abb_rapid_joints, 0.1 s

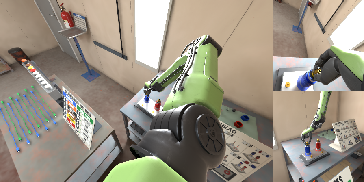R joints -61 98 101 -33 130, 354 -534 986, 2 -1 -100, 80 -60 2, 9, tips 13 35 124, 24 58 125, 6 60 125, -10 41 61. Torso joints 888. Base. Head -52 50. Camera 95 -59 1639, 40 -51 -76, -79 -61 0
MoveAbsJ [-61.3,98.2,100.6,-32.6,129.8], vmax, fine, tool0;
g_MoveTo 8.6;
Set_thumb [13.4,35.3,124.2];
Set_index [24.4,57.7,124.9];
Set_middle [6.0,59.9,125.1];
Set_ring [-9.7,40.6,61.0];
Set_torso [887.8];
Set_base [0.0,0.0,0.0];
Set_head [-52.1,50.0];

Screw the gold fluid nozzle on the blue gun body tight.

MoveAbsJ [-62.8,99.6,100.9,-34.4,135.0], vmax, fine, tool0;
g_MoveTo 0.0;
Set_thumb [15.4,42.3,122.2];
Set_index [23.4,55.8,123.9];
Set_middle [6.0,55.9,124.1];
Set_ring [-9.7,40.6,58.0];
